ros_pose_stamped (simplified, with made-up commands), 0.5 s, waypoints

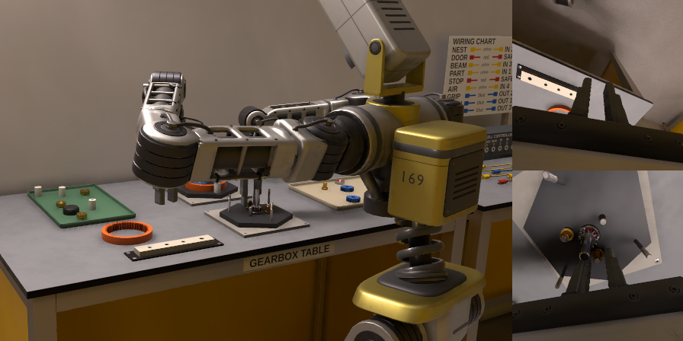R 479 -83 894, 0 -1 -100, 43 90 -1, 22. L 320 330 1021, 0 0 -100, 4 100 0, 20. Base. Camera -666 1165 1409, 65 -72 -25, -73 -68 4
right_pose: {position: {x: 0.4794, y: -0.0833, z: 0.8940}, orientation: {x: -0.219, y: -0.976, z: 0.003, w: 0.001}}
right_gripper: {position: 0.0218}
left_pose: {position: {x: 0.3195, y: 0.3296, z: 1.0208}, orientation: {x: 0.021, y: 1.000, z: 0.000, w: 0.001}}
left_gripper: {position: 0.0197}
base: {forward: 0.0000, left: 0.0000, turn_left: 0.000}

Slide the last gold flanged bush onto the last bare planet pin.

right_pose: {position: {x: 0.4808, y: -0.1009, z: 0.9496}, orientation: {x: -0.245, y: -0.970, z: 0.003, w: 0.000}}
base: {forward: -0.0002, left: 0.0000, turn_left: 0.000}
